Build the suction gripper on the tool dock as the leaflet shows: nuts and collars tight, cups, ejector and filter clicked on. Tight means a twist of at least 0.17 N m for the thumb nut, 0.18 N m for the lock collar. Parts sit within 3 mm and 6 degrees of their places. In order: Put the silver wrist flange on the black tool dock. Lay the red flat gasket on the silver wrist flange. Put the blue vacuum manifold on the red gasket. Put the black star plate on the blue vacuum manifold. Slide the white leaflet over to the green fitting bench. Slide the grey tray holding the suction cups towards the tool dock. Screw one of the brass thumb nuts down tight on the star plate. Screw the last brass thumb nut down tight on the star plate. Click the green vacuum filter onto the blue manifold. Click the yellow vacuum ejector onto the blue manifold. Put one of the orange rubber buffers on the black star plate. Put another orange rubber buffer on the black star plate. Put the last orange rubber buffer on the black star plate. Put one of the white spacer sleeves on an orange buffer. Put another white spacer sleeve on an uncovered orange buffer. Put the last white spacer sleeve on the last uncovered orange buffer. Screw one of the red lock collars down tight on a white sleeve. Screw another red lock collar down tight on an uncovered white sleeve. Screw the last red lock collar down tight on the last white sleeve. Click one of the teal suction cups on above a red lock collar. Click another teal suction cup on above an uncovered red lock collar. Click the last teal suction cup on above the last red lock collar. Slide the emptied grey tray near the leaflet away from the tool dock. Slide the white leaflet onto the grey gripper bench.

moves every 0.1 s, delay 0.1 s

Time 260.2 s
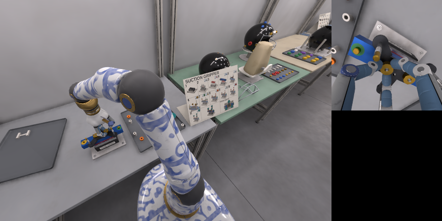C547 R422640343500600501406500466018t500483646i516507646m485509646e486546304 E470547

R500499500m513492493
hold
R500499500500500500500
hold
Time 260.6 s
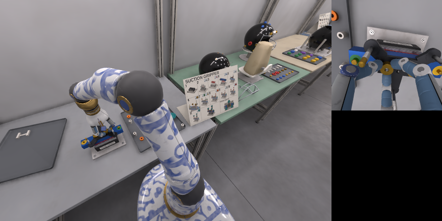C547 R422640343500600501401500484018t500483646i515507646m485508646e486546303 E470547

Rt500507497i489497495m510494495
R500499500500501500500t500502499i496499498m503498498
R500499500500502500500t500499500i501500500m499500500
R500499500500500500500t500499500i501501500m499501500
R500500500500493500500t500498500i501501500m499501500
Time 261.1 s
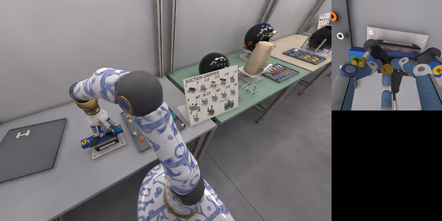C547 R422640343500600501401500486020t500482646i517508647m484509646e486546303 E470547

R500500500500474500500t500498500i502501500m498501500
R500500500500455500500t500497500i502501500m498501500
R501500500500446500500t500498500i502501500
R501500500500445500500i501502500
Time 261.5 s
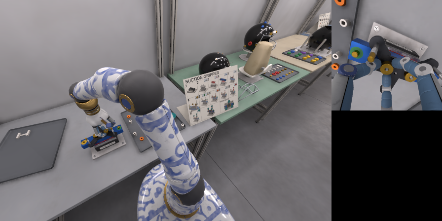C547 R422640343500600501413500450025t500479647i518509647m482510647e487547305 E470547

R500500499500446500500m499501500
R500500500500449500500t500503500i497500500m503499500
R500500500500468500500t500505500i495498500m504498500
R500500500500488500500t500505500e500500498
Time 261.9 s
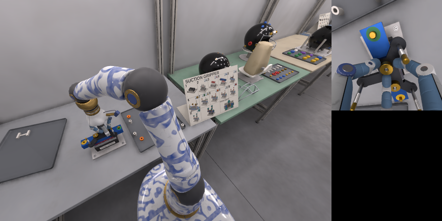C547 R421640343499600501476500403027t500479647i519511647m482511647e489547308 E470547

R500500499500499500500t500505500i495497500m505497500
R500500500500507500500t500501500i495497500m505497500
R501500500500526500500i495497500m505497500
R500500500500545500500i494497499m500500499
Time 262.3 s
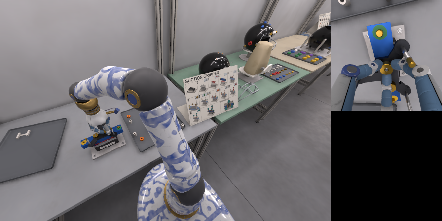C547 R421640343499600501482500402017t500484647i514508647m486508647e488547308 E470547

R500501500500553500500t500505498i494497497m506497497
R500501501500554500500t500510496i490495494m511494494
R500501500500555500500t500513494i486492491m515490491
R500500500500551500500t500508496i490495494m511492494
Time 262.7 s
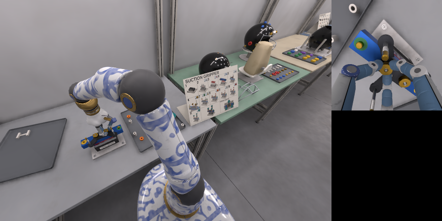C547 R422640343500600501420500440013t500485646i512506647m488509647e487547305 E470547

R500500501500533500500t500501500i497498499m502497499
R501500501500513500500t500497501i503502501m498499500
R501500501500501500500t500496501i504503501m496500500
R501501501500492500500t500496500i505503500m496500500
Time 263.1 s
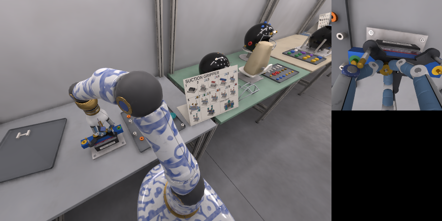C547 R422640343500600501401500486013t500485646i512506646m488510647e486546303 E470547

R500501500500473500500t500495500i505503500m496501500
R500501500500455500500t500496500i505503500m496501500
R500500500500446500500i503503500m497501500
R500500500500445500500
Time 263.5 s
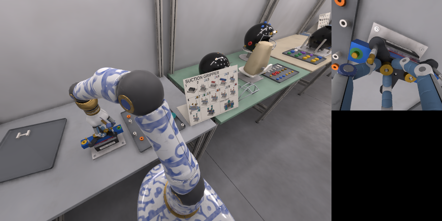C547 R422640343500600501413500450025t500479647i517509646m483511647e486546304 E470547

R500500500500445500500i501501500
R500500500500449500500t500503500i498499500m502499500
R500500500500467500500t500505500i496497500m504498500
Rt500500499
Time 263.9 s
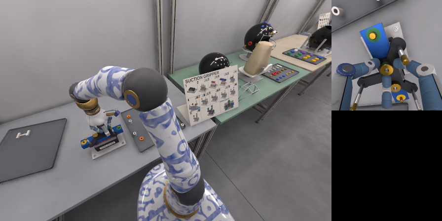C547 R421640344499600501475500403028t500478647i519511646m481511647e488547307 E470547

Rt500498500i496497500m504497500
R500501500500506500500i496498500m504497500
R500501500500526500500i495498500m505497500
R500501501500545500500i495498500m505497500
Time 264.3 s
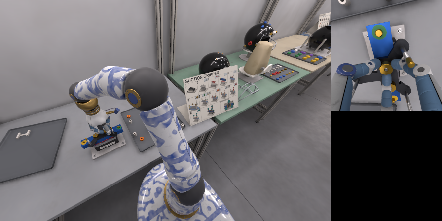C547 R421640343499600501483500402021t500479646i515508647m485509647e488547308 E470547

R500501501500554500500i494497499m506497499
R501501501500555500500i494497499m501499499
R501501501500555500500t500503499i496498498m504497498
R500501501500551500500t500505498i494497496m507495496
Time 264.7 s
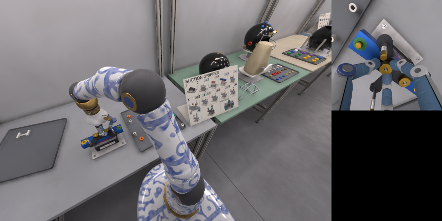C547 R421640343499600501420500440017t500478647i512507647m488508648e487546305 E470547

R500501501500533500500t500503499i498499498m504497498
R501500501500513499500t500499500i504502499m497501499
R502500501500501499500t500497501i507505501m493503500
R501501500500492500500i508505501m492503500
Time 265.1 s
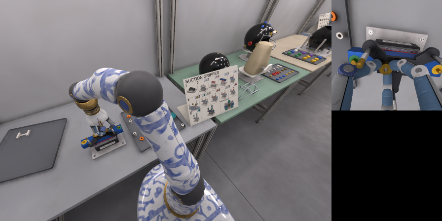C547 R422640343500600502401500486016t500481646i512507646m488509647e486546303 E470547

R500500499500473500500t500498501
R500500500500455500500i503501500
R500500500500447500500t500499500m499500500
R500500500500445500500
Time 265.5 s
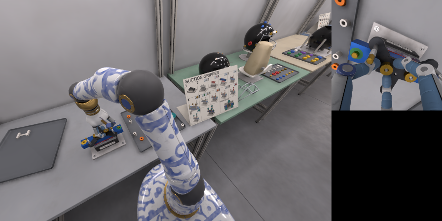C547 R422640343500600502413501451029t500478647i519512647m480511647e487547305 E470547

R500500500500445500500
R500500500500449500500t500503500i497499500m503499500
R500500500500468500500t500505500i496498500m505498500
R500500500500488500500i495498500
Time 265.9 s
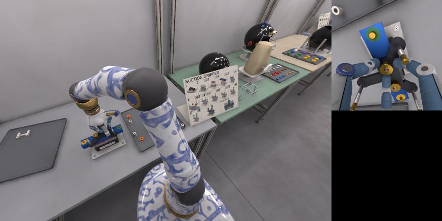C547 R421640343499600501481500402027t500479647i519511647m481511647e489547308 E470547

R499500499500499500500t500505500i496497500m505498500
R500500499500506500500t500505500i496497500m505497500
R500501500500526500500t500500499i495497500m505497500
R500501500500545500500t500499500i495497500m500499500
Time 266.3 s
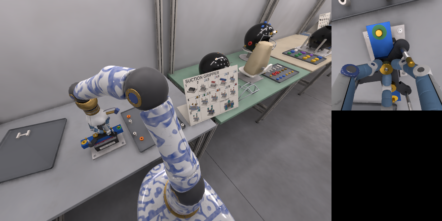C547 R421640343499600501483501402018t500483647i515508647m485509647e489547308 E470547

R500501500500553500500i494497499
R501501500500555500500t500506499i495497497m506496497
R500502501500555500500t500510496i491495494m512493494
R500502501500551500500t500513494i487493491m517490491
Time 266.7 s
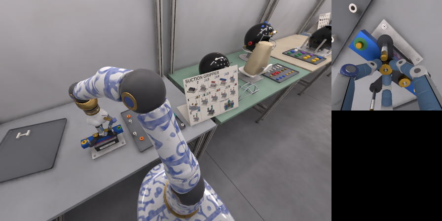C547 R422640343499600502420501440016t500483647i512506647m485509647e487547305 E470547

R500501501500532500500i486494492
R500501500t500509496
R500501500500502500500
R500501500500500500500
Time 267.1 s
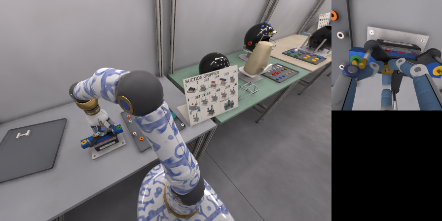C547 R422640343500600502401500484011t500487645i513504646m487507647e486546304 E470547

Rt500505498i490497495m511495494
Rt500503499i492498497m509497496
R499501500500501500500t500501500i497500499m503499499
R499501499500502500500t500499500i501501500m499501500
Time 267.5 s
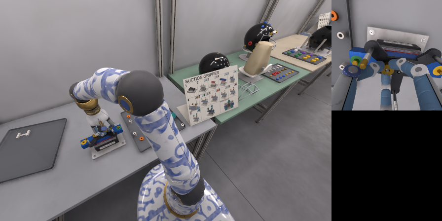C547 R422640343500600501401500484011t500488645i513505646m487506647e486546304 E470547

R500501499500500500500t500498500i502501500m498502500
R500501500500493500500t500496500i503502500m497503500
R500501500500474500500t500493500i505504500m496504499e499500501
R500501500500455500500i503504500m497503500
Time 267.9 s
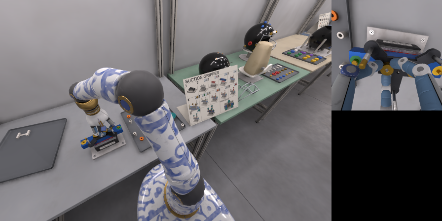C547 R422640343500600501403500476020t500483646i517507646m483509647e486546304 E470547

R500501500500446500500t500496501
R500500500500445500500i501502501
R500500500500446500500
R500500500500449500500t500502500i498500500m502500500
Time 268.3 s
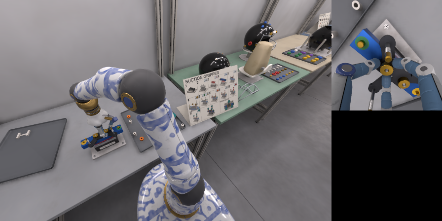C547 R421640343499600501440500420027t500478647i518510646m481510646e487547306 E470547

R500500500500467500500t500505500i496497500m504499500
R499500500500488500500t500502499i496497500
R499500499500499500500i501500500m504498500
R500500499500507500500m505497500
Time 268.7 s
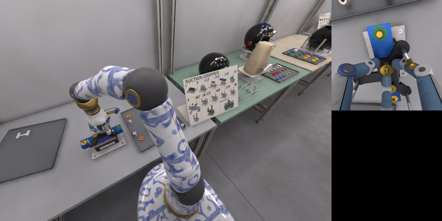C547 R421640343499600500486500401025t500477648i516509647m483510647e488547308 E470547

R500500500500526500500
R500500500500544500500m505497500
R501500500500553500500m505497499
R501500500500556500500m505497499
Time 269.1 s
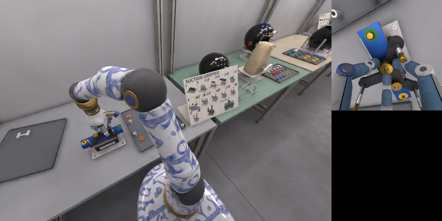C547 R421640343499600501452500412023t500478646i518510647m486508647e488547306 E470547

R501501500500556500500t500503499i497498498m504497497
R501501500500551499500t500505498i494497497m506496496
R501501500500532499500t500503499i496498498m503497497
R501500500500513500500t500499501i501501501m497501500
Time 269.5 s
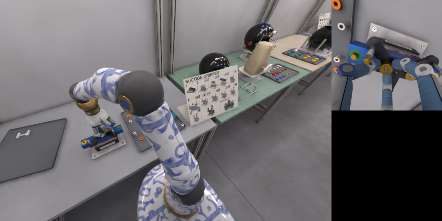C547 R422640343500600502402500481018t500481645i515509645m489508646e486546303 E470547

R501500500500501500500t500497501i505503502m492503500
R501500501500492500500t500497501m492503501
R500500501500473500500
R500500500500455500500
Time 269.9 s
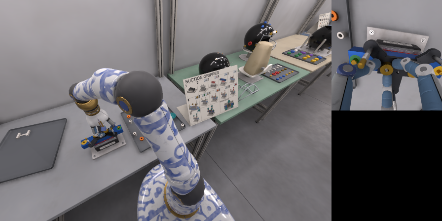C547 R422640343500600502402500482025t500479646i518510646m483511646e486546303 E470547

R500500500500446500500
R500500500500445500500
R500500500500446500500
R500500499500449500500t500503500i498499500m503499500
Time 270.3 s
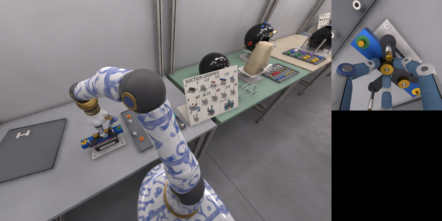C547 R421640344499600501441500419028t500478647i519511647m480511647e488547306 E470547

R500500500500467500500t500505500i496497500m505498500
R500500500500488500500t500505500
R500500500500500500500t500505500i496497500m505497500
R500500500500507500500t500505500i495498500m505497500
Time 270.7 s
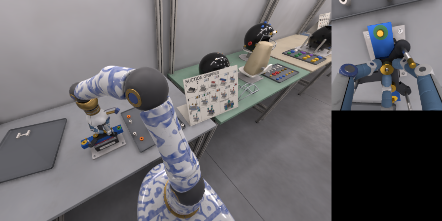C547 R421640344498600501486500401022t500482647i517509647m484510647e489547308 E470547

R500500500500525500500t500501500i495498500m505497500
R500500500500544500500t500501499i498500499m502499499
R500501500500554500500t500506497i493496496m507496496
R500501500500555500500t500511496i489493494m512493493
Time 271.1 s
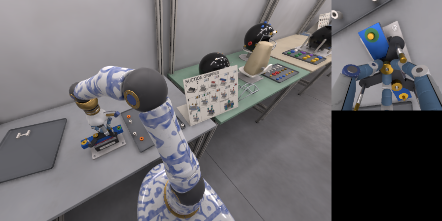C547 R421640343499600501452500412015t500484647i514508647m487508648e488547306 E470547

R500500500500555500500t500512495i486492493m514490492
R500500500500552500500t500508496i490495495m510492494
R500500500500533500500t500502499i497499499m503497499
R500500501499514500500t500499500i501501500m499500500
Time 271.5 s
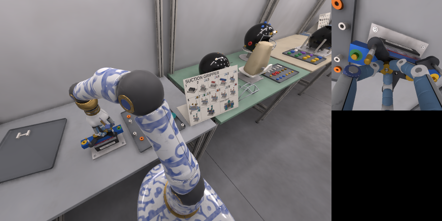C547 R422640343500600502403500474011t500486646i512506646m489509646e486546304 E470547

R500500500500501500500t500498500i502502500m498501500
R500501500500492500500t500497500i503502500m496501500
R501501500500473500500t500496500i504503500m495502500
R501500501500455500500t500494500i505503500m494502500
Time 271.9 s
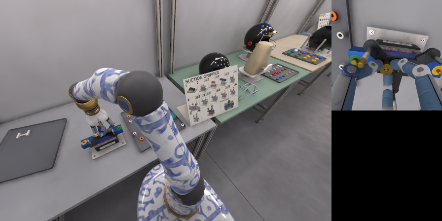C547 R422640343500600501402500481017t500483646i514508646m487510647e486546304 E470547

R500500501500447500500t500496500
R499500500500445500500
R500500499500445500500t500499500e503501504
R500500499500449500500t500503500i498499500m502498500
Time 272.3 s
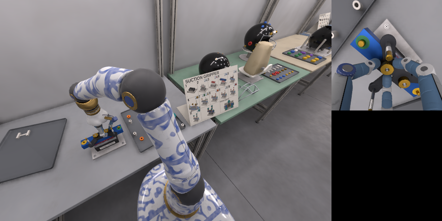C547 R421640343499600501440500420027t500478647i519510646m482511646e487547306 E470547

R500500499500468500500t500505500i496498500m504497500
R500500501500489500500t500499500
R500500500500499500500t500498500i496498500m504498500
R500500500500506500500t500497500i496498500m504498500
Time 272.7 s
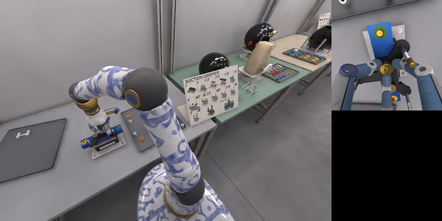C547 R421640343499600501486500401022t500481647i516509646m484509647e488547308 E470547

R501500500500526500500i496498500m504498500
R501500500500545500500t500501500i499500500m501499500
R500500501500553500500t500505498i494497497m506496497
R500501501500555500500t500510497i490494495m511494494
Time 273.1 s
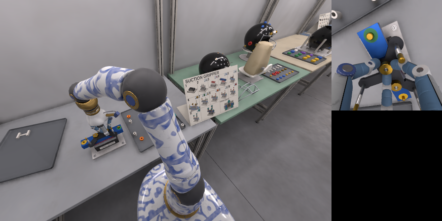C547 R421640343499600501452500412020t500478647i514508647m486508647e488547306 E470547

R500501500500554500500t500511495i486492492m514491491
R501500500500550500500m513492492
R501500500500532500500t500507497
R501499500500511500500
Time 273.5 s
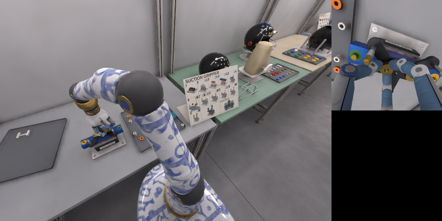C547 R422640343500600502403500474013t500484645i512505645m488507646e486546303 E470547

R500499500
hold
R500499500500500500500t500505498i490497495m510494495
R500500500500502500500t500502499i497499498m503498498
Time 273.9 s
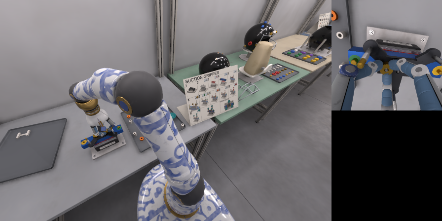C547 R422640343500600502401500484013t500484645i513505645m488507646e486546303 E470547

Rt500499500i501500500m499500500
R501500500500499500500t500499500i501501500m499501500
R501500500500493500500t500498500i501501500m499501500
R500500500500474500500t500497500i502502500m498502500
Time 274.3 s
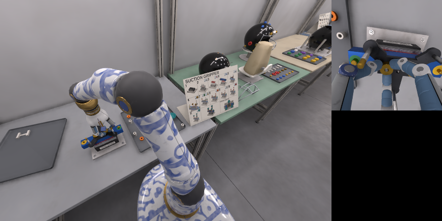C547 R422640343500600502401500483016t500483645i514506646m486508646e486546303 E470547

R500501500500455500500m497502500
R500501500500446500500t500499500i503502500m497502500
R500500500500445500500t500500501i502502500m497501500
R500500500500446500500t500499500i502502500
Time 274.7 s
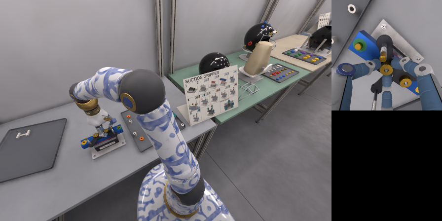C547 R421640343499600501433500426023t500480645i517508646m483510646e487547305 E470547

R500500500500449500500t500500501i498501501m501499501
R500500500500467500500t500503501i497499501m503498501
R500500500500489500500t500503501
R500500500500500500500t500504500i496498500m504498500
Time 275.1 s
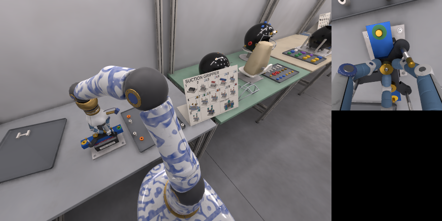C547 R421640343498600500486500401022t500481647i516509647m484509647e489547308 E470547

R500501500500507500500t500505500i495497500m505497500
R500501500500525500500t500506500m505497500
R501501500500544500500t500506500i495497500m506497500
R501502499500554500500t500502499i497498499m503498499
